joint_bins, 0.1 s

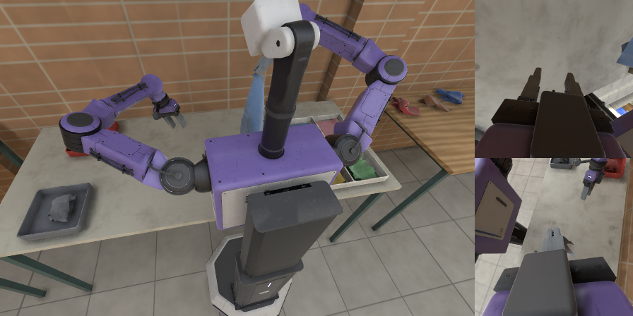R joints 136 47 72 97 11 -95 -32, 410 -73 1272, -24 69 -68, 94 34 1, 2. L joints 123 60 53 100 -32 -85 28, 498 253 997, -5 -33 -94, -43 -84 32, 49. Torso joints 755. Base. Camera -306 190 1667, 63 -17 -76, -23 -97 3

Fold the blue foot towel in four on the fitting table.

126 126 129 127 131 124 126 0 127 126 127 125 135 128 134 133 128 128 128 128
